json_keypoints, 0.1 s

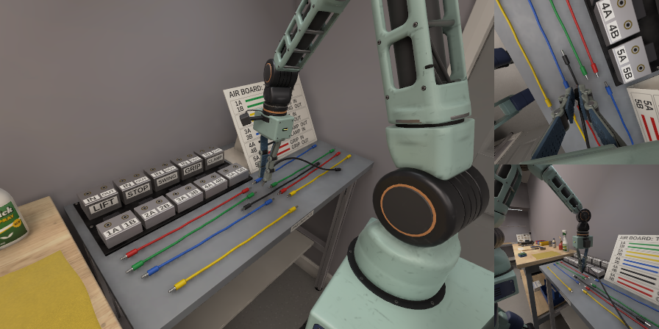R 407 -153 94, 1 8 -100, 97 -25 -1, 11. Base. Camera 42 395 518, 53 -67 -52, -77 -64 4
{"arm": {"points": [406.6, -162.9, 214.0, 392.4, -149.4, 94.6, 422.3, -157.2, 94.1]}, "base": [0.0, 0.0, 0.000]}

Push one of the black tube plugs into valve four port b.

{"arm": {"points": [450.5, -104.1, 218.0, 435.5, -118.6, 99.4, 454.7, -124.0, 99.3]}, "base": [-0.2, 0.0, 0.000]}
